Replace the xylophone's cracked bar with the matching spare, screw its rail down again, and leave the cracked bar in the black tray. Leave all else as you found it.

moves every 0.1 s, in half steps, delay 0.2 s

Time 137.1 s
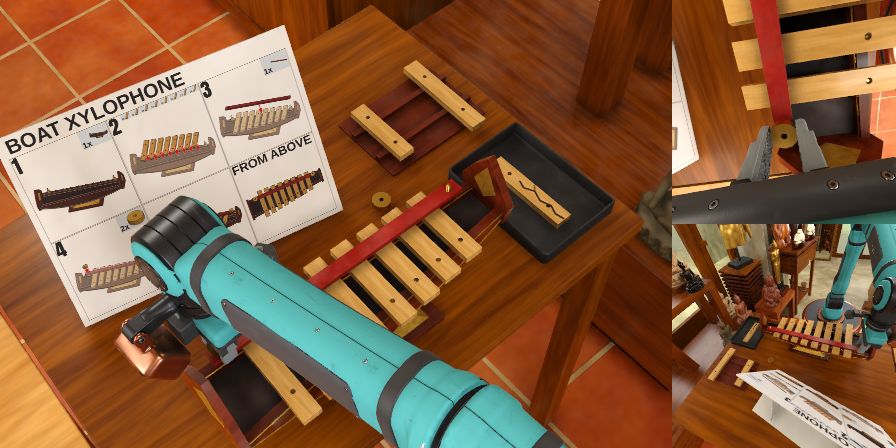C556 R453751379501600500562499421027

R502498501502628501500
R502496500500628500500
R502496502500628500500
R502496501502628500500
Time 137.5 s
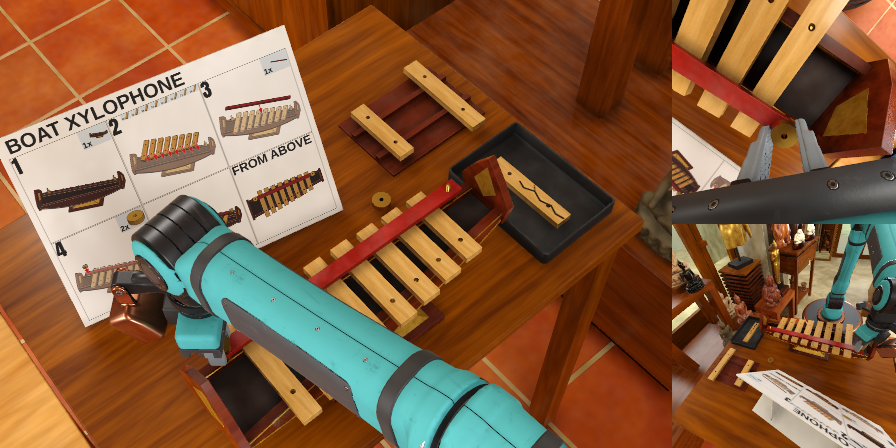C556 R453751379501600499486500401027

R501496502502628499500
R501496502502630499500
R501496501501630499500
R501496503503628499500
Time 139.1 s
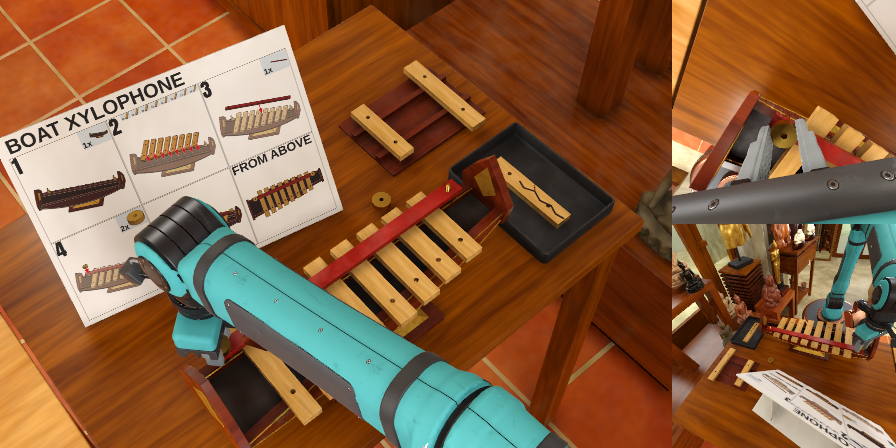C556 R453751379499600500521500598027

R503498501
R503498501500502500500
hold
R503498501500502500515
R503498501500500500511
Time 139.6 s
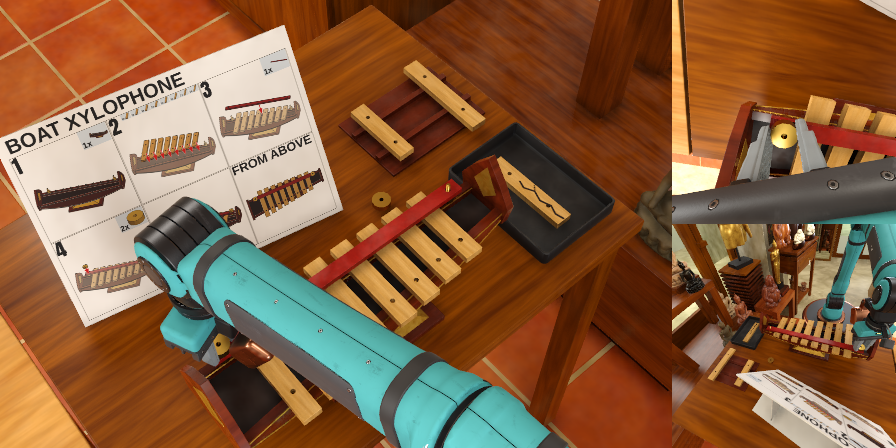C556 R453751379499600500545500589027

hold
R504496498500500500500
R504496498500490500500
R504496498500452500500
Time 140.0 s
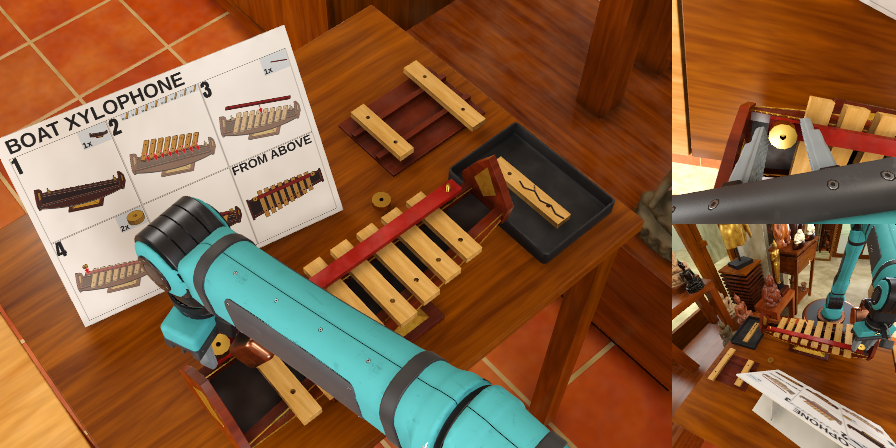C556 R453752380499600500545500589038

R502498499500410500500
R502498499500382500500
R502498500500374500500
R502498498500372500500
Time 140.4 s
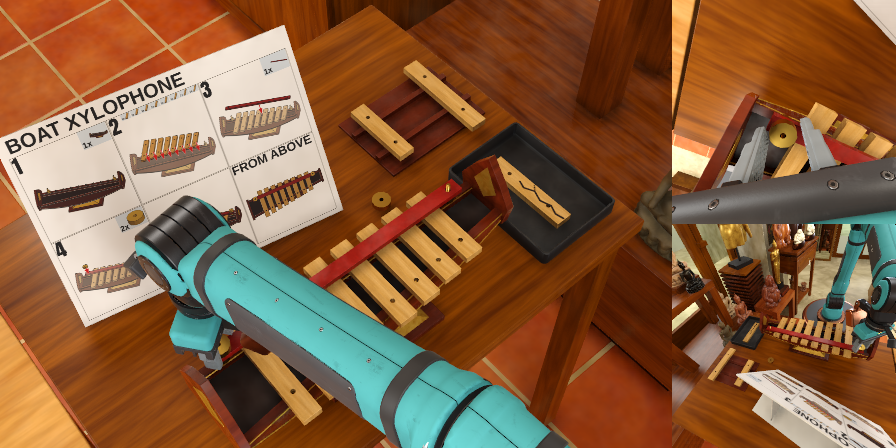C556 R453751380499600500521500598038

R502498498500372500500
R503496499499374502500
R503496499499374502500
R504496499501374501500
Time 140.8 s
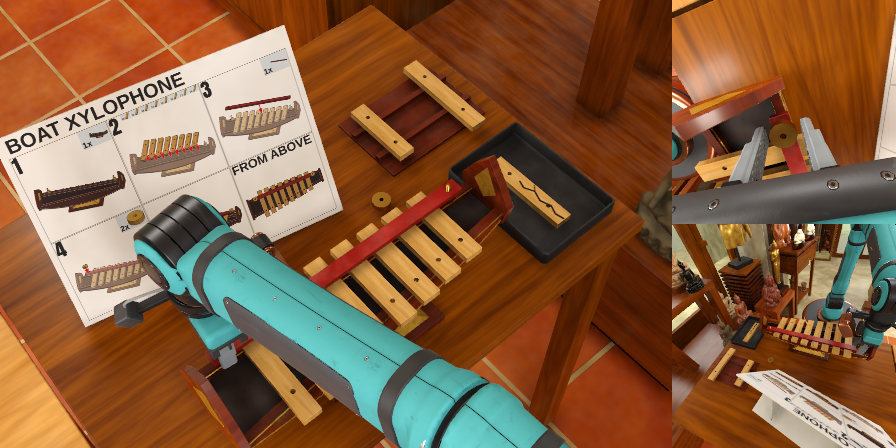C556 R453752379500600499436501577038

R503498498501372502500
R504496499501372502500
R502498500500374500500
R504498500500374500500
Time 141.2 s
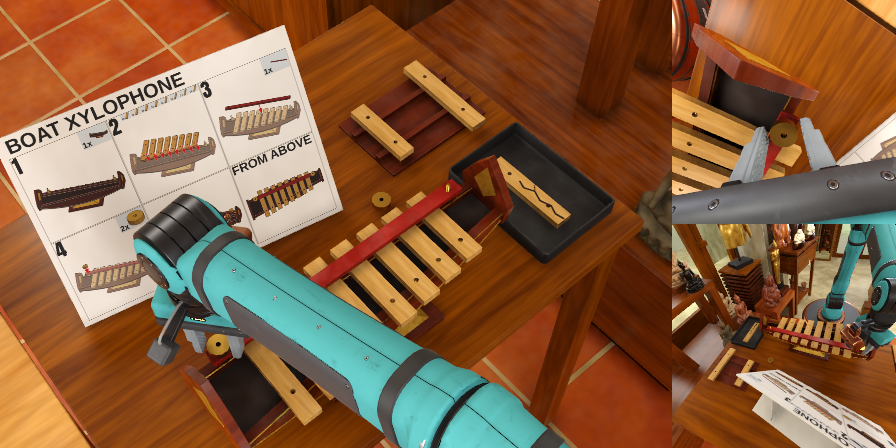C556 R453751379500600499400500507038

R502498499500374502500
R503496499499372502500
R503496500499372502500
R503496500500374500500
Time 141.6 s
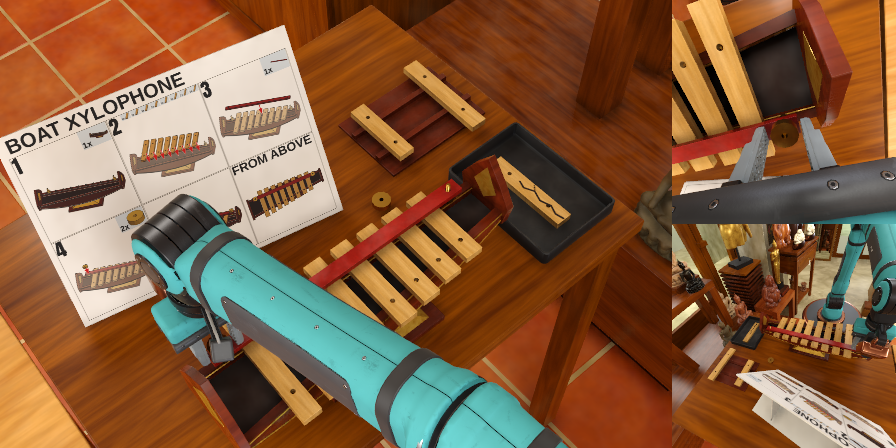C556 R453752379501600499426500433038

R503498501501374502500
R502496499501374502500
R504496499500372502500
R502496500500372500500
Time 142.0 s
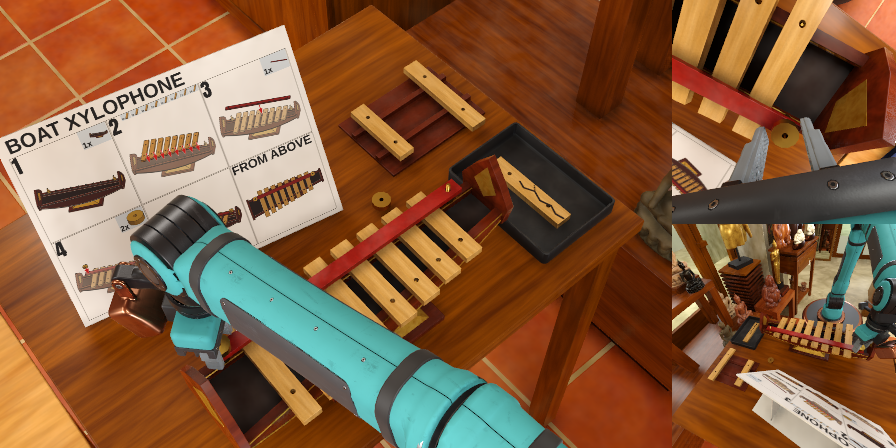C556 R453751379501600500497500400038

R502498501500374500500
R501500498498374499500
R503498500498374499500
R503498500500372500500
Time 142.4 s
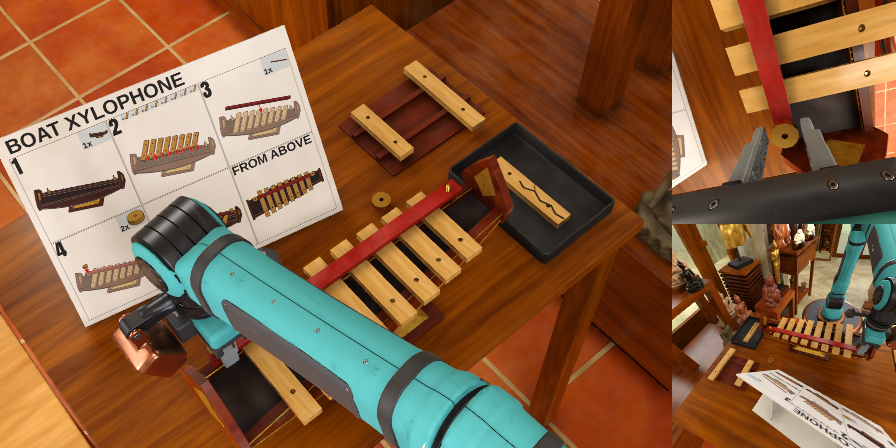C556 R453751379500600501570500429038

R503496501500374500500
R502496499500376500500
R502496500500410500500
R502498498500452500485
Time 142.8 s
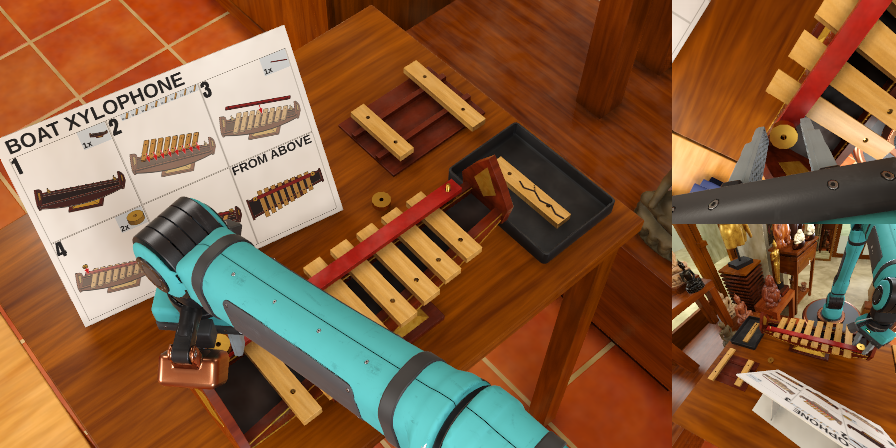C556 R454751380500600501600500501038

R502498499
hold
hold
R503498499500504500495
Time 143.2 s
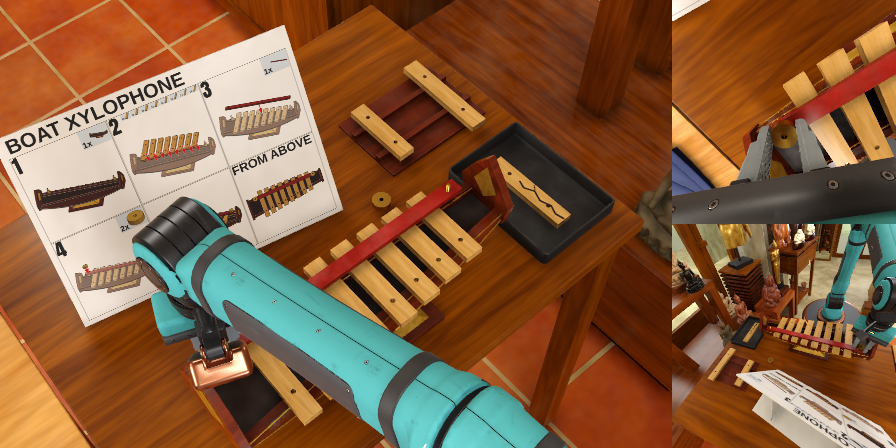C556 R453751380500600501595500531027

R504498499500536500500
R504498499500580500500
R504498499500614500500
R504498498500626500500
R502498500500628500500
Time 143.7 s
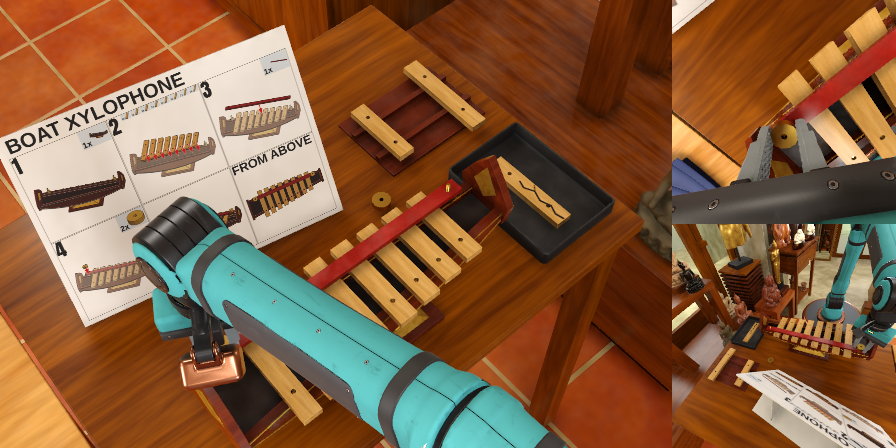C556 R453751379500600501599500511027

R502498499500628500500
R502498499500628500500
R502498499500626500500
R503496500500626500500
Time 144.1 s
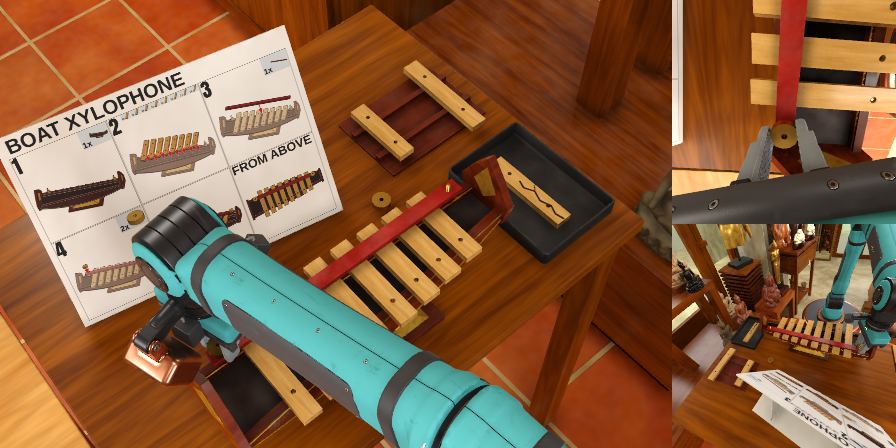C556 R454751379501600500577500436027

R502496501500628500500
R502496501500628500500
R502498500500628500500
R500498502502628500500
